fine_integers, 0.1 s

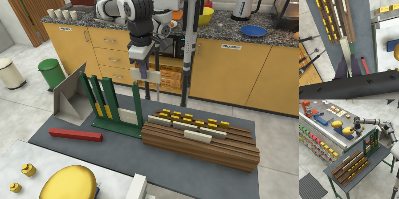R 744 97 409, 0 0 -100, 100 0 0, 11. Base. Camera 1222 302 803, -65 -27 -71, -32 95 -6
74357,9697,40868,22196,22222,20,1115,0,0,0

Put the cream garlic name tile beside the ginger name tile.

72949,5169,40868,22219,22224,-33,0,0,0,0
